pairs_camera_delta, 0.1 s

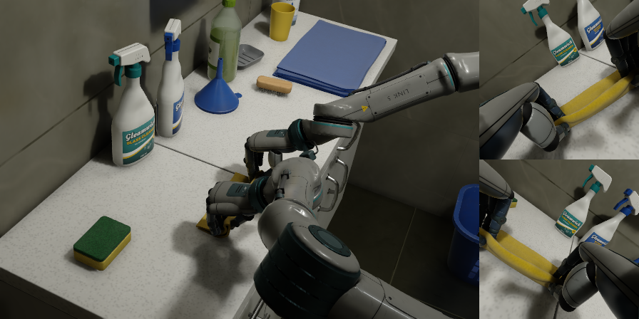R 27 37 1228, -27 78 56, -88 -43 17, 0, tips 17 31 120, 21 46 118, 4 44 121, -12 47 119, -28 50 106. L -30 117 1118, -19 67 72, 90 42 -15, 0, tips 16 -32 120, 21 -47 118, 5 -45 122, -12 -48 120, -27 -50 106. Camera 1689, 10 -78 -62

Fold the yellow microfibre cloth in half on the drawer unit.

R: position x=+1 y=+0 z=+0 thumb thumb_x=+2 thumb_y=+25 thumb_z=-12 index index_x=-1 index_y=-7 index_z=-4 middle middle_x=+0 middle_y=+1 middle_z=-1 ring ring_x=+0 ring_y=+6 ring_z=+1 little little_x=-1 little_y=+6 little_z=+1 | L: position x=+1 y=+0 z=+0 thumb thumb_x=+3 thumb_y=-22 thumb_z=-10 index index_x=-1 index_y=+3 index_z=-3 middle middle_x=+0 middle_y=-6 middle_z=+0 ring ring_x=-1 ring_y=-13 ring_z=+3 little little_x=-4 little_y=-10 little_z=+2
